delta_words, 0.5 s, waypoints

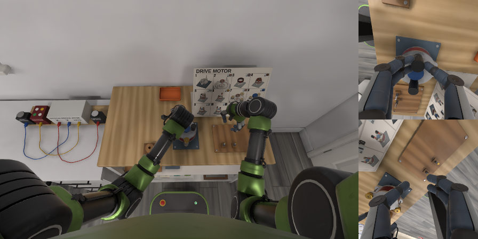R 245 749 372, 0 100 0, 72 0 -70, 35, tips 0 -27 146, 12 26 147, -12 26 147. L -1 807 390, -2 100 1, -8 -1 100, 18, tips 0 19 145, 12 -16 146, -12 -16 146. Base. Head 0 62. Camera 1803, 0 88 47, 100 0 0

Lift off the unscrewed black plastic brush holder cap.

R right 0 open 1t500500500i500500500m500500500 L right 0 ccw 18 close 14t500491497i500506498m500506498 B500500500
